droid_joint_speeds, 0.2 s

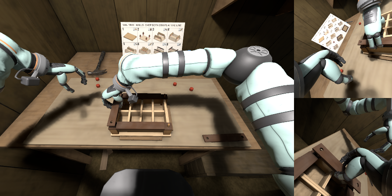R joints 103 29 -79 98 111 -55 15, 396 140 114, 0 0 -100, 0 100 0, 25, tips 12 18 105, 19 55 105, 3 56 105. L joints 40 67 3 124 117 -113 55, 444 280 182, 0 0 -100, -87 50 0, 40, tips 13 -13 105, 18 -66 106, 3 -65 105. Torso joints 225. Base. Head 1 42. Camera 153 3 463, 63 1 -77, 1 -100 0

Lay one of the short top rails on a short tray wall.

[0.00, -0.03, -0.01, -0.01, -0.03, 0.01, 0.02, 0.88, 0.000, 0.000, 0.000, 0.000, 0.000, 0.000, 0.000, 0.000, 0.000, 0.00, 0.00, 0.00, 0.00, 0.00, 0.00, 0.00, 0.50, 0.000, 0.000, 0.000, 0.000, 0.000, 0.000, 0.000, 0.000, 0.000, 0.000, 0.000, 0.000, 0.00, 0.00, 0.00]
